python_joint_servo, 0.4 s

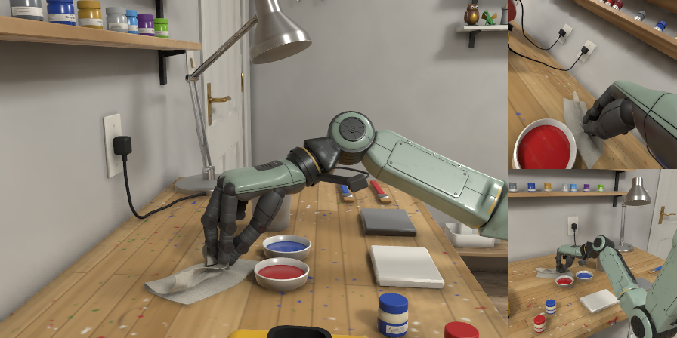R joints 11 11 104 35 -62 -36, 695 20 36, 39 17 -90, 82 37 43, 0, tips 19 46 150, 31 58 150, 9 61 151, -14 52 67. Torso joints 602. Camera 553 705 313, 14 -97 -21, -99 -14 -2
arm.servo_j([0.190, 0.190, 1.807, 0.614, -1.083, -0.635])
arm.gripper.move(0.000)
arm.move_thumb(0.019, 0.046, 0.150)
arm.move_index(0.031, 0.058, 0.150)
arm.move_middle(0.009, 0.061, 0.151)
arm.move_ring(-0.014, 0.052, 0.067)
torso.move(0.602)

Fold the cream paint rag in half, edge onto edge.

arm.servo_j([0.189, 0.191, 1.807, 0.613, -1.084, -0.634])
arm.gripper.move(0.012)
arm.move_thumb(0.019, 0.033, 0.149)
arm.move_index(0.032, 0.079, 0.152)
arm.move_middle(0.008, 0.081, 0.151)
arm.move_ring(-0.014, 0.049, 0.074)
